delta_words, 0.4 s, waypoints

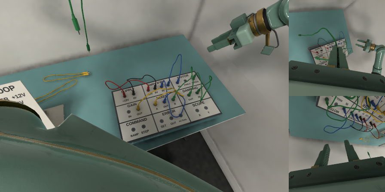R 260 319 404, -51 79 33, -54 0 -84, 40. L -164 51 372, 49 77 40, 87 -44 -22, 3. Base. Head 26 60. Camera 606, 0 87 50, 100 0 0

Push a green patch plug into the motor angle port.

R right 1 down 1 away 1 tipaway 0 L right 1 down 1 away 1 tipaway 0 close 2 B500500500 E500500
